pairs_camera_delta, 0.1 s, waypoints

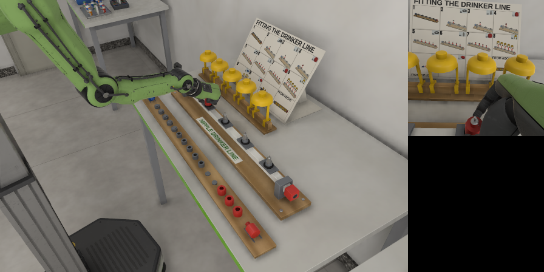R 17 -137 1254, -3 38 92, 98 -16 10, 16, tips 18 25 124, 15 67 125, 7 45 63, -10 43 56. Base. Camera 786, -7 -77 -63

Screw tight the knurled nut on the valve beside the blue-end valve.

position x=+0 y=+1 z=+0 rotation rx=-0.2 ry=-0.2 rz=-0.3 grip=+4 thumb thumb_x=-2 thumb_y=-2 thumb_z=+0 index index_x=+0 index_y=+3 index_z=+0 middle middle_x=+0 middle_y=+0 middle_z=+8 ring ring_x=+0 ring_y=-2 ring_z=+7 | base forward=+0 left=+0 turn_left=+0.0
